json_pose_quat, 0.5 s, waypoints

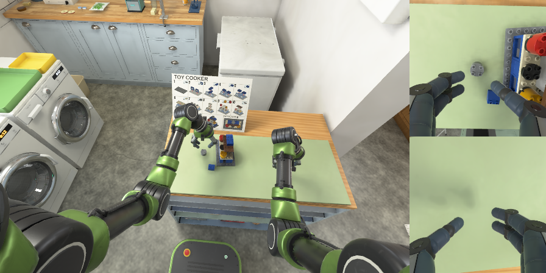R 522 -329 76, 0 0 -100, 4 100 0, 42, tips 0 -30 145, 12 29 146, -12 29 146. L 585 55 100, 0 0 -100, -5 -100 0, 40, tips 0 29 146, 12 -28 147, -12 -28 147. Base. Camera 106 6 884, 56 5 -83, 9 -100 0
{"right": {"position": [0.522, -0.329, 0.076], "rotation": [0.001, -0.021, -1.000, 0.000], "gripper": 0.042, "thumb": [0.000, -0.030, 0.145], "index": [0.012, 0.029, 0.146], "middle": [-0.012, 0.029, 0.146]}, "left": {"position": [0.585, 0.055, 0.100], "rotation": [0.000, 1.000, -0.025, 0.001], "gripper": 0.040, "thumb": [0.000, 0.029, 0.146], "index": [0.012, -0.028, 0.147], "middle": [-0.012, -0.028, 0.147]}, "base": [0.000, 0.000, 0.000]}

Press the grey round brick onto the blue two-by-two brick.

{"left": {"position": [0.586, 0.053, 0.054], "rotation": [0.001, 1.000, -0.028, 0.001]}}
